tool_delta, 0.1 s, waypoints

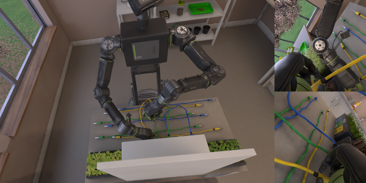R -24 1010 293, 16 96 -22, 99 -15 7, 3, tips 17 34 107, 18 57 109, 7 45 63, -10 43 56, -22 42 51. L 8 772 330, 3 93 -36, 100 -1 7, 1, tips 19 -35 106, 18 -57 107, 7 -45 62, -10 -42 56, -22 -42 51. Base. Camera 1035, -8 83 55, 100 10 0

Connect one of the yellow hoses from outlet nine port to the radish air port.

R497499505500500500498t502519487i504482487m500500500r500500500l500500500 L499499500501499499499t502484491i504516489m500500500r500501501l501501501
